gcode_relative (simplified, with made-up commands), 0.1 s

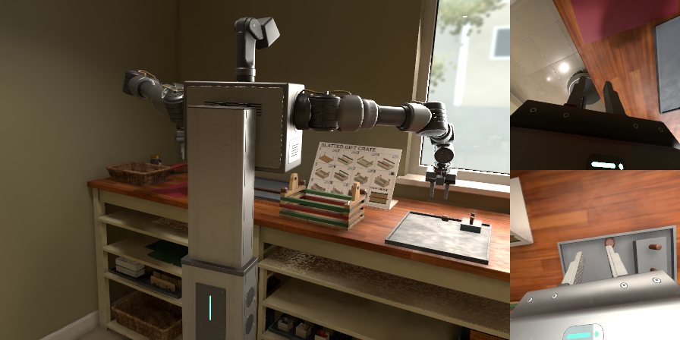R 625 -638 116, 39 -3 -92, -8 -100 -1, 40. L 435 459 212, 0 0 -100, 70 -71 0, 33. Base. Camera -1158 -534 515, 91 37 -19, 38 -92 3

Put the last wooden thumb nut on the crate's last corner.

T1 G91 G1 X2.7 Y-8.5 Z-14.9 A0.0 B-0.2 C-1.3 S40.3
